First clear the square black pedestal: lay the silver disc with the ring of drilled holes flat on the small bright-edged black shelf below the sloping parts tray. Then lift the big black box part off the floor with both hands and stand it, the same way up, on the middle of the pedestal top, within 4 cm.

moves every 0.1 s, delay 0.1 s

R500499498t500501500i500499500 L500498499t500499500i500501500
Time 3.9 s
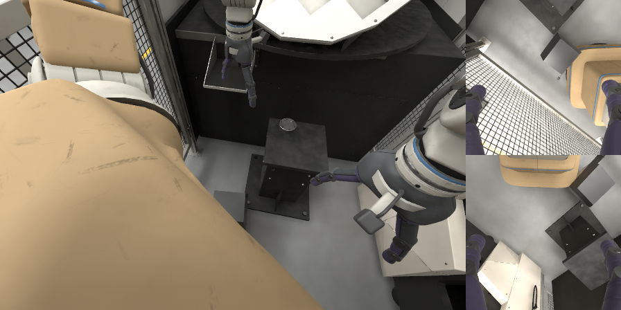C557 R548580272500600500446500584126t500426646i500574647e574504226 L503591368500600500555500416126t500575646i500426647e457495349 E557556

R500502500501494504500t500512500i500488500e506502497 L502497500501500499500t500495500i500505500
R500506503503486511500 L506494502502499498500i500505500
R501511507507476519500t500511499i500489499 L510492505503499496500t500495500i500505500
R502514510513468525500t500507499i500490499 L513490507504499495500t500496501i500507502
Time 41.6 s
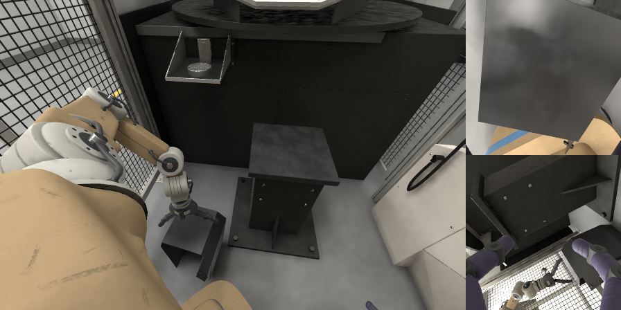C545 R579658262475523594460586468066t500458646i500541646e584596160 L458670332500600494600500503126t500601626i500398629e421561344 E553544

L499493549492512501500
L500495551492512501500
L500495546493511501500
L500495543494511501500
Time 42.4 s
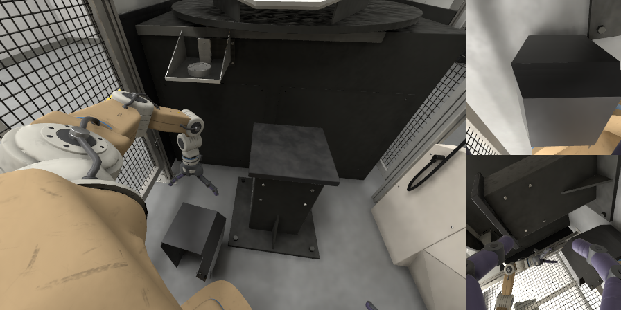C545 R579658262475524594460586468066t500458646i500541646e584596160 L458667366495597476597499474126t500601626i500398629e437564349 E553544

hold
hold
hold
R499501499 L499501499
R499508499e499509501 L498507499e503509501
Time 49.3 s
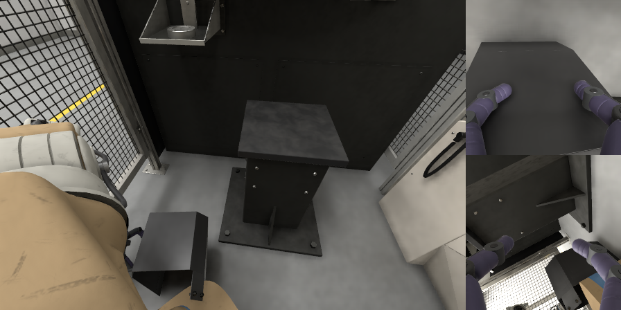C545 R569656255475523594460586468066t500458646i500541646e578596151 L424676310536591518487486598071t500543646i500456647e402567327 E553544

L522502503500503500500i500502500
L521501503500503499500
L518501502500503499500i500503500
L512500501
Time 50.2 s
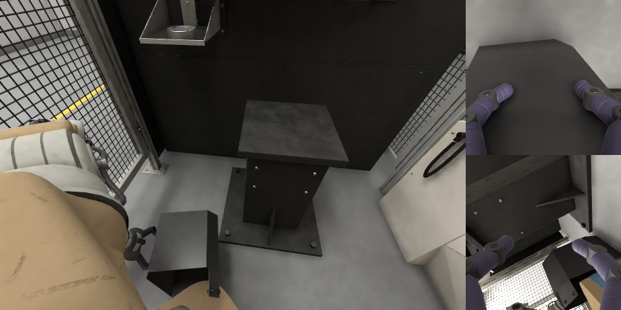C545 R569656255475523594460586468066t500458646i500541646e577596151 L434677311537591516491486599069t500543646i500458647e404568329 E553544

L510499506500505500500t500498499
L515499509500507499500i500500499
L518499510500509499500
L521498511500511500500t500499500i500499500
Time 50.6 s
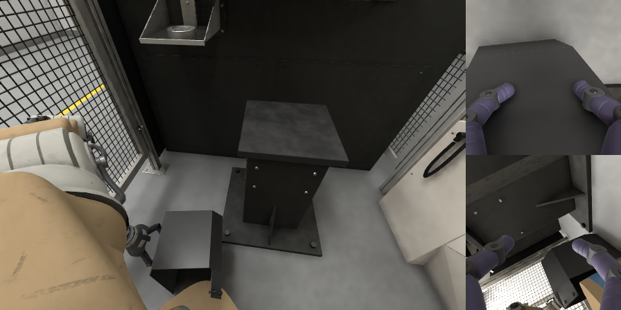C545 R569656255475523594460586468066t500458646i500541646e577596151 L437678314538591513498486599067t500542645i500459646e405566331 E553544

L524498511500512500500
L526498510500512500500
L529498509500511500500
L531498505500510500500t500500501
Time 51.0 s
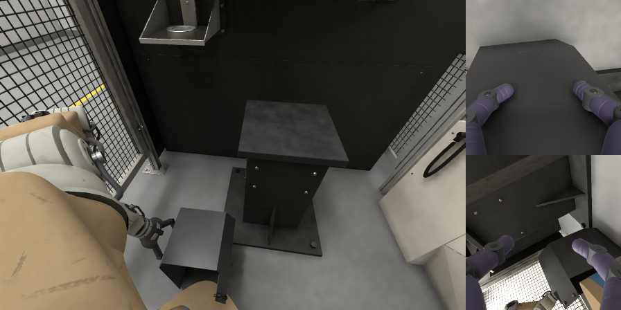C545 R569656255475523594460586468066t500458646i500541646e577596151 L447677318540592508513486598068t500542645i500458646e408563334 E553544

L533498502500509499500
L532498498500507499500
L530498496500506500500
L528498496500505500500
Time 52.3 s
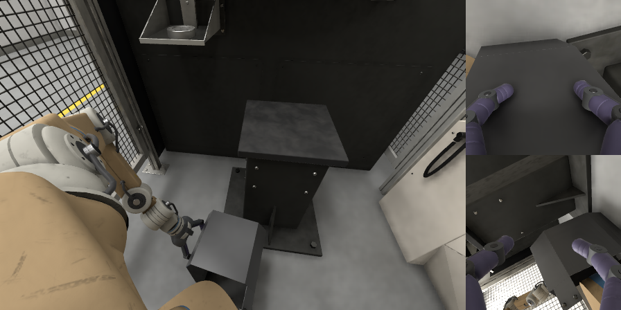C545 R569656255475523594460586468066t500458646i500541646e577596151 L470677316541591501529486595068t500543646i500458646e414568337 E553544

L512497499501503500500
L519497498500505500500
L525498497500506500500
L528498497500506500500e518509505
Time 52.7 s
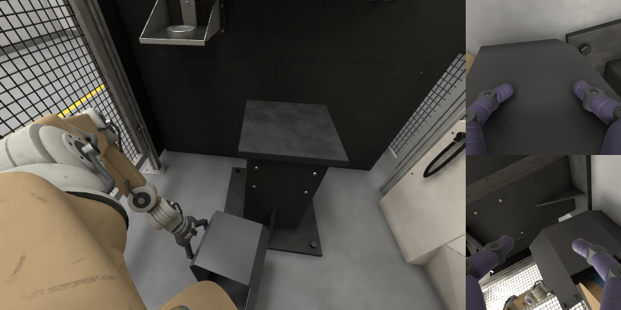C545 R569656255475523594460586468066t500458646i500541646e577596151 L475677316540591500532486594068t500542645i500458646e416569337 E553544

L531498496500507500500
L532498496500509500500t500500501
L532498496500509500500t500501501
L533498496500510500500
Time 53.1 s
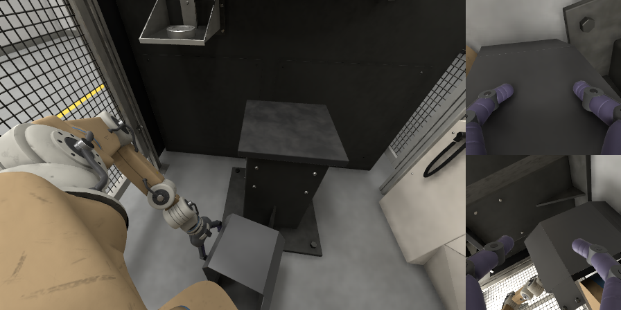C545 R569656255475523594460586468066t500458646i500541646e577596150 L486677314540592496540486590068t500542646i500458646e423573339 E553544

L532499496500510500500
L531498496500510500500
L531498495500510500500
L531498494500510500500
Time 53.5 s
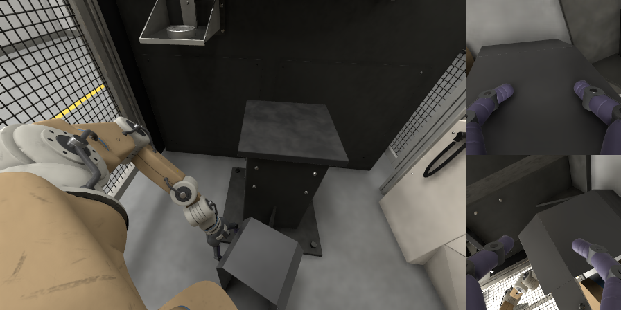C545 R569656255475523594460586468066t500458646i500541646e577596150 L500677313539592491552486584069t500543646i500458646e433577340 E553544

L530498494500511500500
L527498494500510500500
L523498494500508500500t500499500
L519498495500507500500
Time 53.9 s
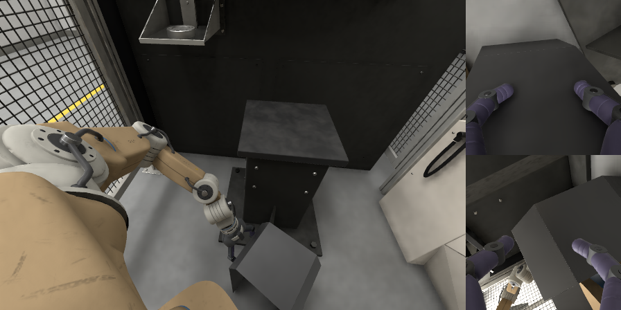C545 R569656255475523594460586468066t500458646i500541646e577596150 L512677310537592485563486576069t500543646i500458646e443580339 E553544

L513498497500505500500
L505497499501503498500
R499500501 L497498503502502496500
R497507504500501499500 L493498505504501491500
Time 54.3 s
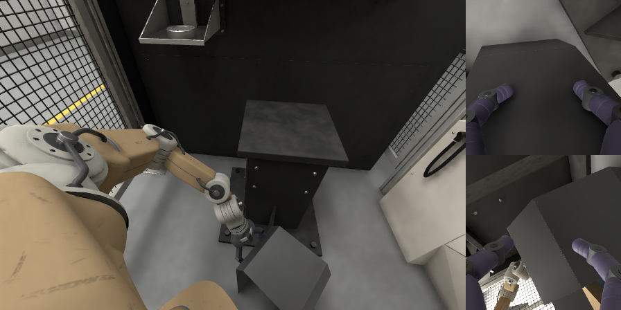C545 R569656255475523594460586468066t500458646i500541646e577596150 L517677309537591483568485572068t500542646i500458647e448581339 E553544

R496515508499503499500 L493498505507500485500
R495521511499504499500 L494497503509500481500
R494522513499504499500 L495496502510501479500
R492522513499504499500 L496497501511502477500
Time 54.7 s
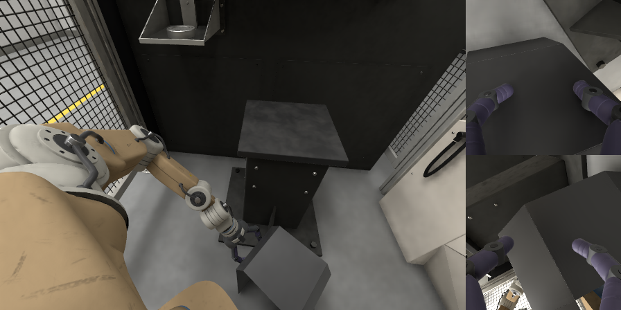C545 R567662258478524595460586469066t500458646i500541646e574600155 L516676311554584490564467569068t500542646i500458647e438582337 E553544

R491519512499503499500 L497497501511502478500
R490517512499503499500 L497497500511502480500
R490514512 L498497500510502482500e496515485
R490510511 L499498499507502487500
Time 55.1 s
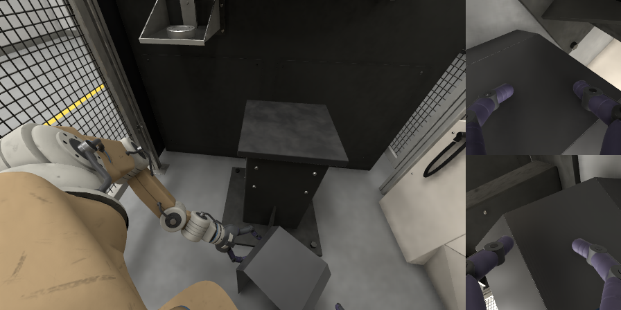C545 R564671264483525595460586470066t500458646i500541646e566605164 L515675312576565499552440560068t500542646i500458647e430587331 E553544

R491507509 L500498499504501493500
R494503505 L500498499502500497500
R498500502
hold
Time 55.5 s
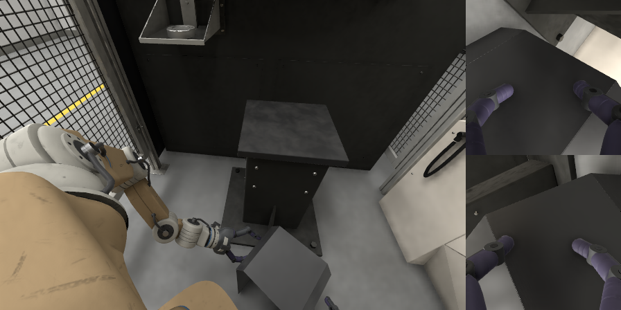C545 R560675268483525595459586470066t500458646i500541646e562607170 L515674311583555502545430555068t500542646i500458647e430590328 E553544

hold
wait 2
L501499500
hold
hold
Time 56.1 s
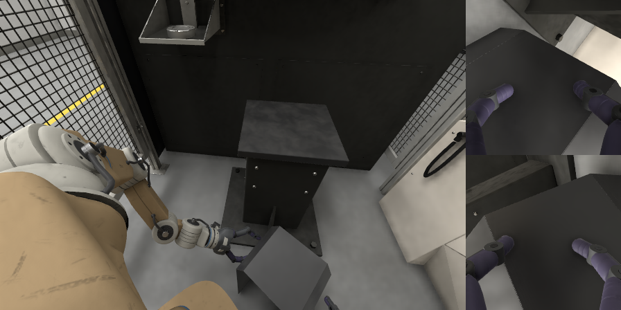C545 R561675268483525595460586470066t500458646i500541646e562607170 L515674311584555502545430555068t500542646i500458647e430591328 E553544

L500498500
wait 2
R496498502 L502499498
R490498507500501500500 L506499493
R487499510 L510498490500500499500
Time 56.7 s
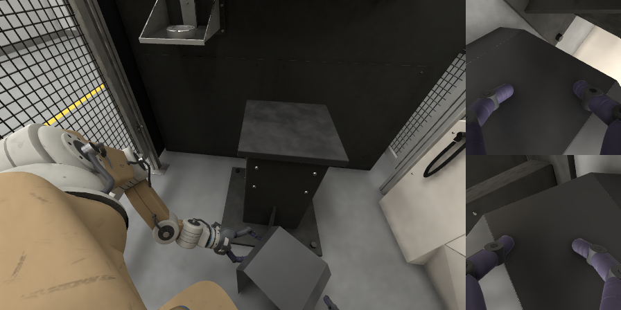C545 R559675268484525595459586470066t500458646i500541646e562607170 L516674311584555502545430555068t500542646i500458647e430591328 E553544

R488499510 L510498489
R488498509 L510498488
R488497510 L511497487
R488496511t500503501 L512497487t500499500
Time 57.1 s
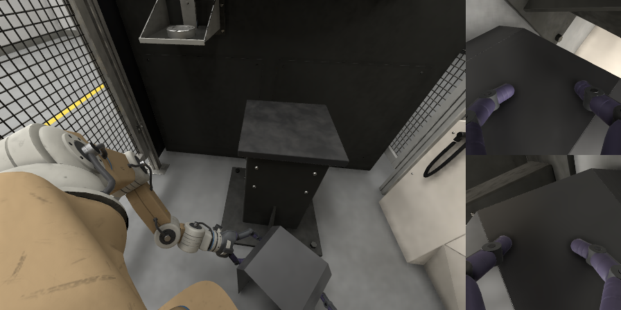C545 R558676270486526596459586471066t500456645i500539646e560608171 L518675310583555505544429555068t500544646i500459646e431592326 E553544

R487496511t500504501i500503501 L512497486
R486495511t500505501i500504502 L511496486t500498500i500498501
R486493511 L511494486
R486490511t500506501i500505502 L512491486i500497502
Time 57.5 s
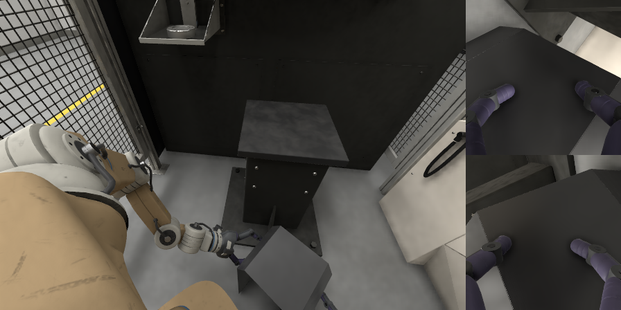C545 R558675270487526596459587471066t500456646i500539646e559608171 L518675310583555505544429555068t500544646i500459646e431593326 E553544

R485487512 L512487487t500498501
R485483512501497502500 L512483487t500499501
R484478512 L512479487
R484476511t500500501i500499501 L512477486t500502501
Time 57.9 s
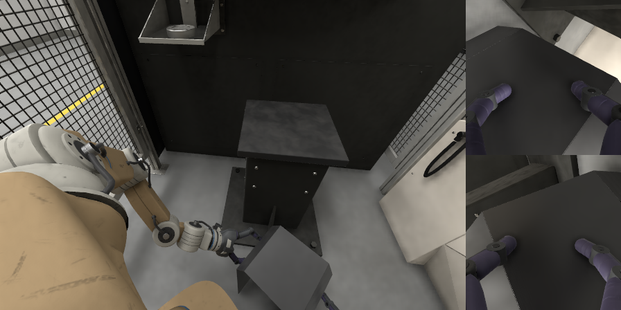C545 R558672270488527596459586470066t500462646i500544647e561607168 L517671310583556505544430555068t500540646i500455647e430591327 E553544

R484476511t500499501i500498501 L512476486t500503501i500502500
R485478511t500498501i500497501 L512478486i500503500
R485481511t500497501i500496501 L512482487t500504501
R484486511i500496501 L512486487t500504500i500504500
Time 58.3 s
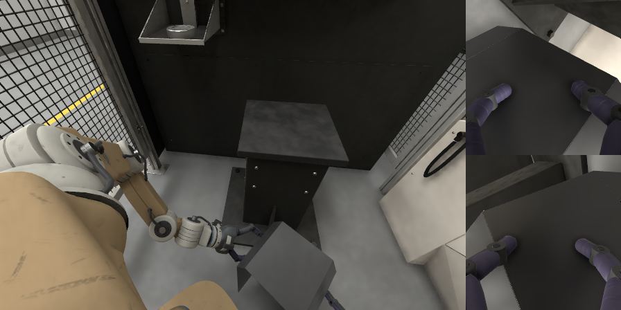C545 R558665270488527596459586470066t500462646i500544647e565605162 L517664310583556505544429555068t500540646i500456647e428587330 E553544

R485490511t500497502i500496501 Lt500504500
Rt500497502i500496501
Lt500503501i500503501
Rt500498501
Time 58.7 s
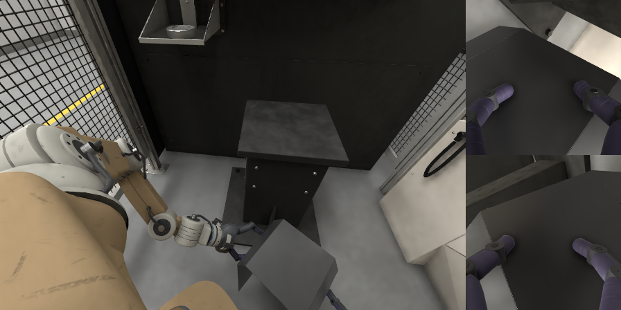C545 R558663270488527596459586471066t500459647i500541647e566605161 L518663310583556505544430555068t500543646i500458646e427586331 E553544

Ri500498500
Rt500499500
R485493511 L512493487i500501501
R487490511 L514490487i500500501
R490486511t500501500 L517487487
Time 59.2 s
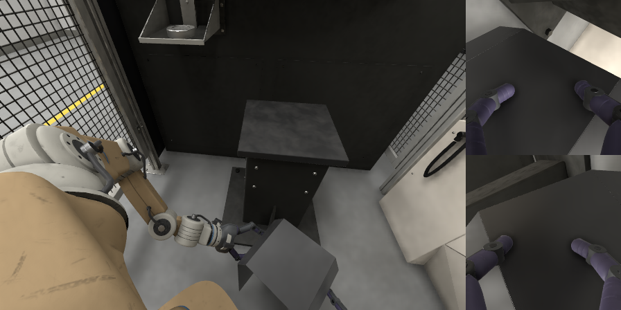C545 R558663270488527596459586471066t500457646i500540646e566605161 L518663310583556505544430556068t500544646i500459647e427586331 E553544

R493483511i500500501 L520483487t500501500
R496480511502497502500 L522480487498504497500
R498477510 L524477487i500499500
R500474510502498502500 L526474487t500500501
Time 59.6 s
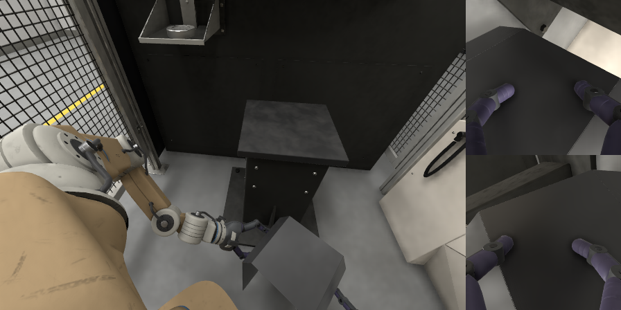C545 R562658270488527596459586471066t500458646i500541646e569603159 L522658309583556505545430555068t500543646i500459647e428585332 E553544

R503471509t500501501 L528471487
R505468509 L531467487
R507466509i500499502 L532465487t500501500
R507465509 L532465487498504497500
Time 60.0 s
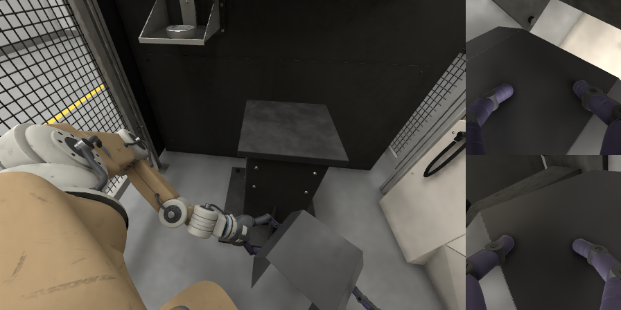C545 R570648269489527596458586471066t500458646i500541646e575598155 L529648309583556505545430555068t500542647i500458646e430582335 E553544

R508465509503498501500 L532464487
R508464510 L533462487498505496500i500501501
R508464510 L533463488e525492510
R507464510502498501500 L532464488498504497500
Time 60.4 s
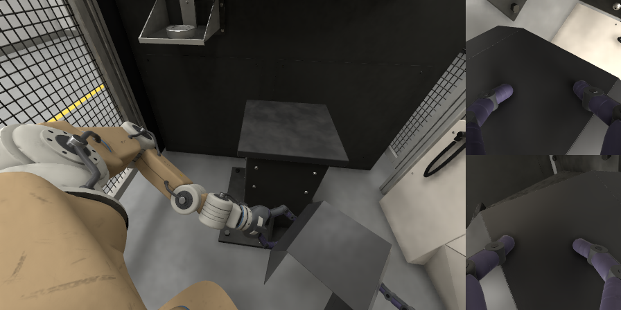C545 R579636269490527596458586472066t500459646i500542647e582592151 L539635309583556503545429554068t500542646i500457646e435579339 E553544

R507464510 L532463488498504497500
R507464510i500498501 L531463488
R507464510503498501500 L531462489498505497500i500501502
R506464511t500499500 L530462490
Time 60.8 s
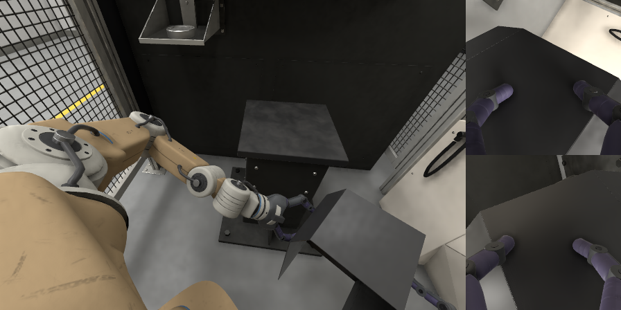C545 R588624268491527596458586472066t500459646i500542647e587586149 L548623310583556502546430554068t500542646i500457646e443574343 E553544

R504464511502498501500 L528463490498505497500t500502500
R502463511 L526462491
R501461512502498501500i500498501 L525460491498505498500
R500462512502498502500 L523461491
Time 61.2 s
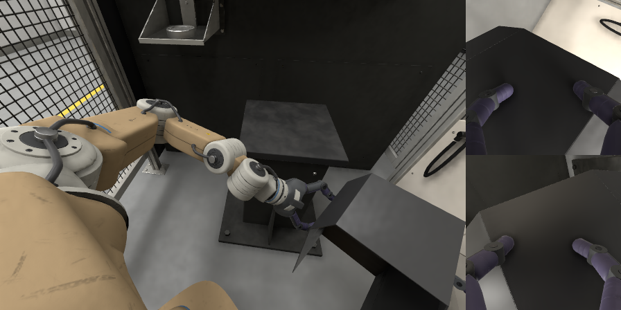C545 R595611269493527596458586473066t500458646i500541647e591579147 L556610311583556500548430553068t500542646i500457647e451567347 E553544

R498461511502498502500 L521460491
R497461511502498501500 L519460491499504497500t500502501i500501500
R496461512502498501500 L518459491e522477502
R496460512502498501500 L517459491
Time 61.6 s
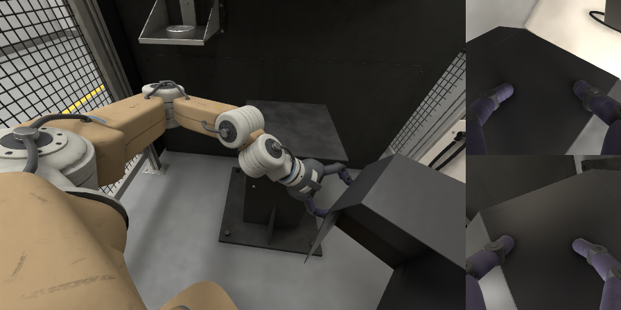C545 R600597270495527596457586474066t500458646i500541646e595573146 L562596312583556498549430552068t500542646i500458647e459557349 E553544

R495460511502498501500t500500501 L516459491498504498500
R494460511 L516460492
R494460512502498500500 L515459491499504498500
R494461512 L514460491
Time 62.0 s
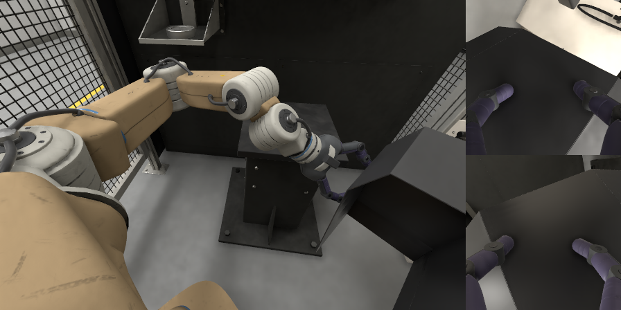C545 R603582270496527596456586474066t500458646i500541646e598566147 L566582314583556497550430551068t500543646i500458646e464546350 E553544

R493462511 L513460491i500501501
R492466511501497500500 L512465490
R492468511e508486516 L511467491498504497500t500502500
R491473512501498500500 L510471491
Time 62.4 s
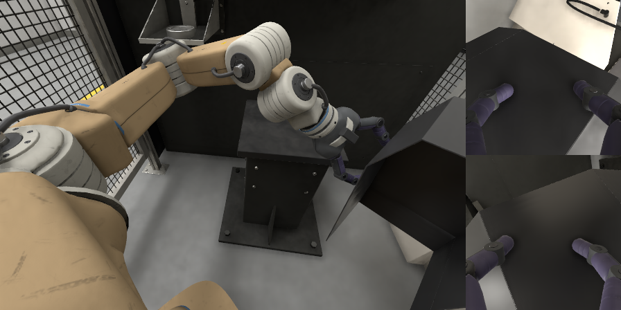C545 R605569271497527596456586475066t500458646i500541646e601560149 L568568315582556497550430550068t500543646i500458647e468537349 E553544

R490477512 L509474491
R489479511 L508477491
R488483511t500501501 L507482490499503497500
R489487511 L507486490
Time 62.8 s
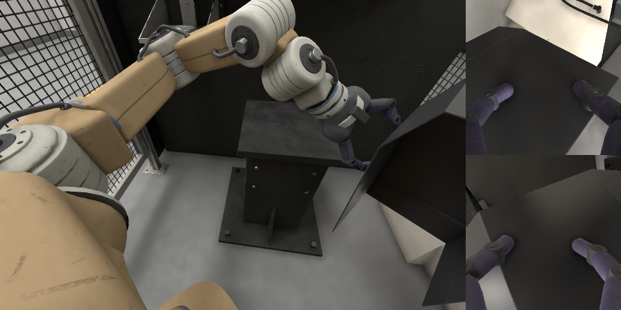C545 R606561272498527596455586475066t500458646i500541646e602555151 L569560317583556496551430550068t500542646i500458647e468533349 E553544

L507490489
hold
hold
R488492510501497500500 L507490489
R488488511 L507486490
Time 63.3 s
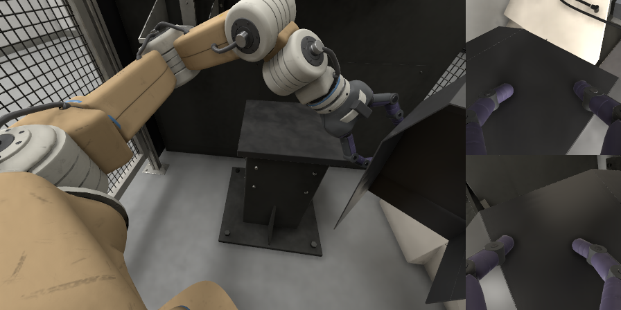C545 R606559273498526596456586475066t500458646i500541647e603554152 L569559317583556496550430550068t500543646i500458647e468532349 E553544

R488485512t500501500 L507482491t500503501
R488483513i500499501 L508480492499504498500e505492498
R488479515501497500500 L508477494
R487477517 L506475496
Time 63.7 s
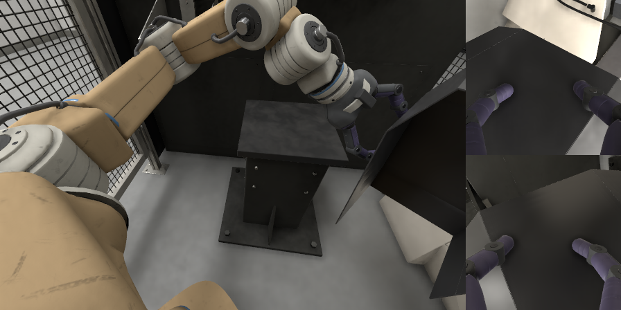C545 R606555274498526596455586476066t500458646i500541647e604552153 L570554318582556495551430550068t500543646i500458647e468528348 E553544

R486474521 L505473499
R484473525501498499500 L504472504499504497500
R481475529 L502473508i500501500
R479475533 L500473512t500502500
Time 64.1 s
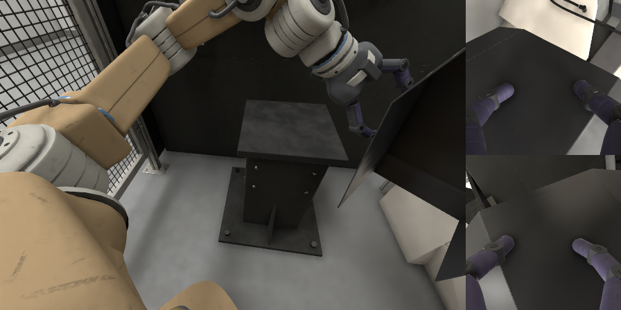C545 R605546279499526596455586476066t500459646i500541646e605548160 L569546323582556495551430549068t500543646i500458647e466524348 E553544

R477478535 L497477515
R475481538 L496479518499504498500
R473485540501498499500t500501501 L494483520
R473489539 L494486519t500502500
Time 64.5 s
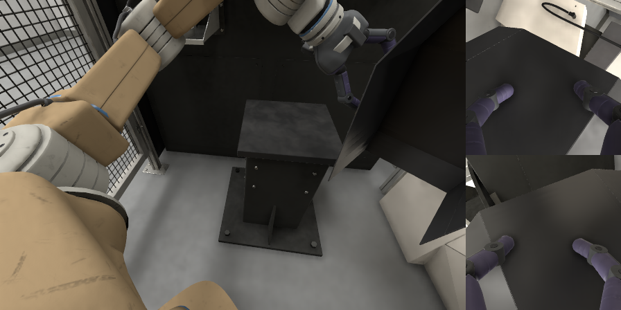C545 R601539290499526596455586476066t500459646i500541646e605542173 L566538335582556494552430549068t500543646i500458646e461522348 E553544

R472491540 L493489519
R472493540 L493491519500503498500
R471495539 L493494519
R470496539501497500500 L493495519
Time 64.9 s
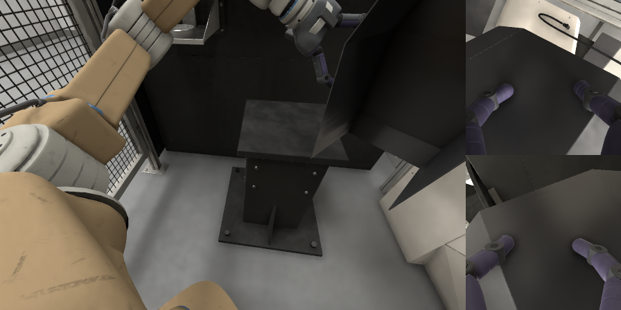C545 R595536304501527596455586477066t500458646i500541647e603539187 L559536349582556494552430549068t500543646i500458646e455522349 E553544

R469497540 L492496520500504498500i500501501
R470498539 L493496520
R470499539 L493497519
R470499539 L493498519t500501501
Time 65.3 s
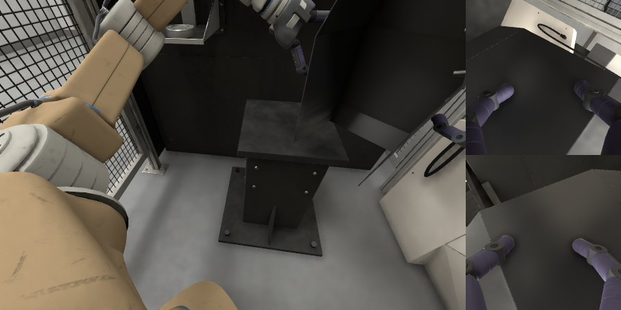C545 R588537317501527596455586477066t500459646i500541647e598538199 L553536362582556493552430549068t500543646i500458646e451523349 E553544

R470500538 L494499519
R470502537 L495501518
R471503535 L496502516
R472504532 L497503513
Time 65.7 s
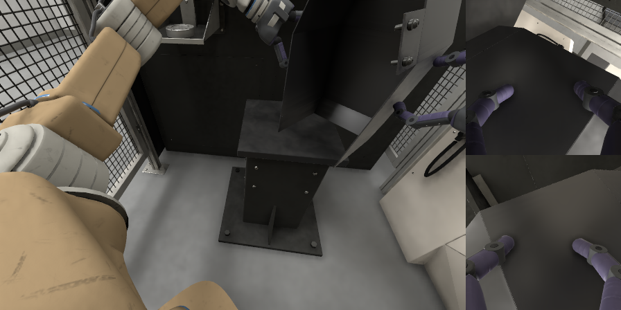C545 R581539331501527596455586477066t500459646i500541647e591537211 L546539376583556493552430549068t500543646i500458646e451521349 E553544

R473505529t500500501 L499504510
R475506526 L501505506e510495497
R477507522i500498501 L503505503e509496498
R478507519 L504505500i500500501
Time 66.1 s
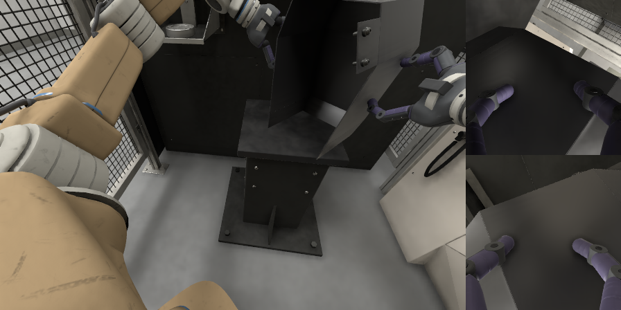C545 R577543340501527596455586476066t500459646i500541647e583537219 L542543386583556493552430549068t500543646i500458646e452519348 E553544

R481506515 L507505495
R482506512501497500500 L508505493
R482504510 L508503490
R483503509 L509501489
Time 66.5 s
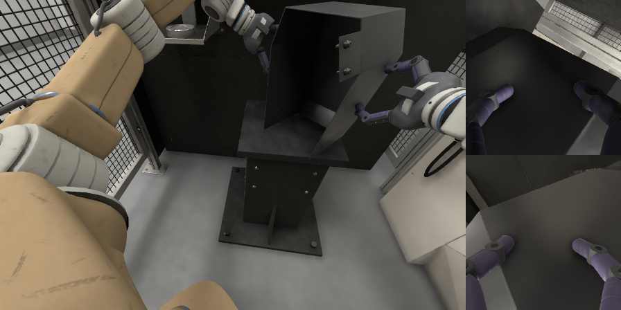C545 R575548345501527596455586477066t500458646i500541646e580540222 L540548390583556493552430549068t500543646i500458647e453520348 E553544

R485501508 L510500487
R485500507t500501500 L511499487
hold
Ri500500502 L511498487
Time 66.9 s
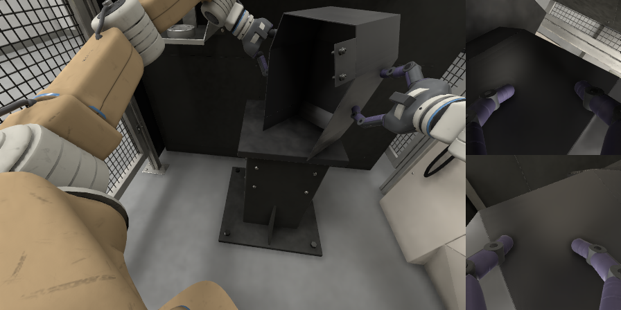C545 R575550345501526596455586477066t500457646i500540646e580541222 L540550391583556493552429548068t500544646i500459646e452522349 E553544

Ri500501502 Lt500499500
Rt500504500i500502502 Lt500498500i500497502
R486498507 L510497488
R488498506t500505500i500503502 L509497491t500497500i500496502
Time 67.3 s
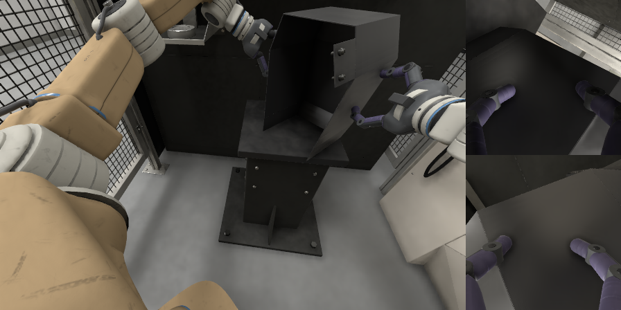C545 R574551346501526596455586477066t500456646i500539646e580541222 L540550391583556493552429548068t500545646i500460646e452522349 E553544

R490498506501498501500 L507498494500502499500t500497500
R492498505502499501500t500506501i500504502 L503498498500501500500t500497500i500496501
R494498504 L499499501499500500500
R496499503502499500500t500504500i500505501 L494501500499498500500t500497500
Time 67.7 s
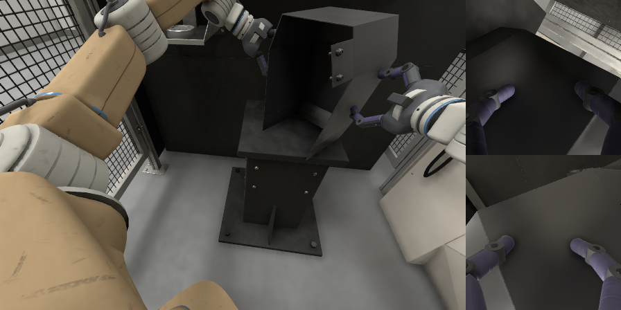C545 R574551346501526597455586477062t500460646i500539647e579541223 L540550392582556493552429548068t500543646i500459647e454521349 E553544

Rt500501500 L488503498498496501500t500499500i500496500
R496498502502500501500t500498499i500505500 L482504496497495502500t500501500
R496498501503500501500t500497500 L479505494496495502500i500501499
R496498501503499500500t500497500 L475507493495494503500i500502499
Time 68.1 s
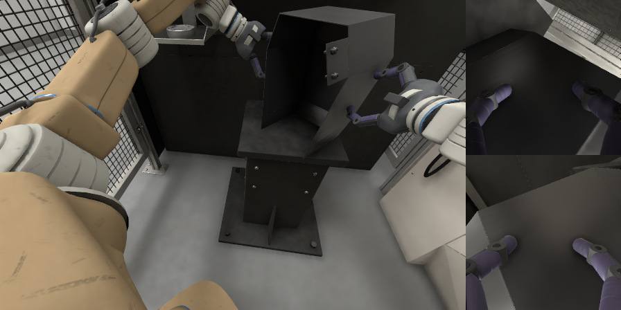C545 R573551347500524597455587479065t500461646i500542647e578542223 L534552392581558496551432553070t500542646i500455647e448523350 E553544

R496498501503499500500 L472509491494493504500
R496498502504499500500i500501500 L467510490493492504500i500501500
R495499502504499500500 L464512490492492504500
R494499503504499500500i500499500 L463512491492492504500
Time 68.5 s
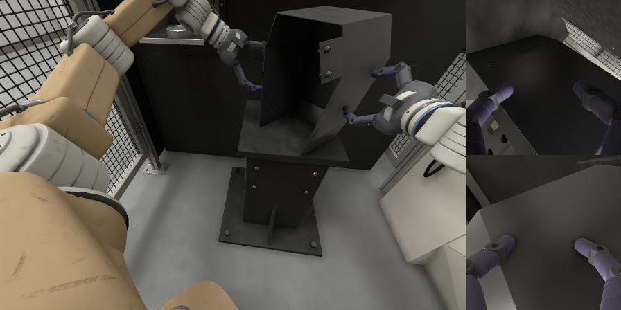C545 R572551348498520598456588482068t500459646i500544647e578544224 L521557389579562500547440565068t500542646i500458647e435529349 E553544

R494499503504499500500 L461513491492492504500
R494498503504499500500i500498500 L460513492493492503500
R494498503504498500500 L461512494493493501500
R494498503504498500500i500498499 L464511496494494500500
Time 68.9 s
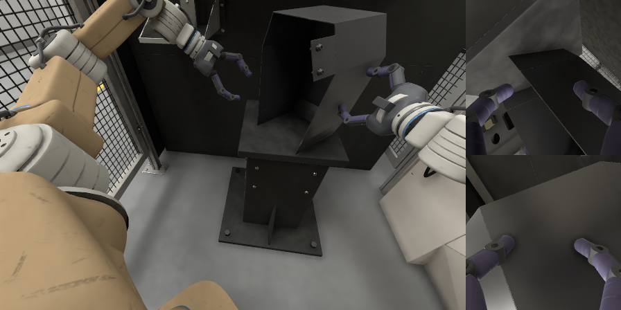C545 R570551350496515599457589485068t500459646i500543647e577546224 L504563386576565503541450576068t500542646i500458647e420533345 E553544

R495499503504499500500i500497499 L467510497495495499500
R495499502504499500500 L471509499496496498500
R495498502503499500500i500497500 L475507501497497497500
R495498502503499500500 L479505502498499497500
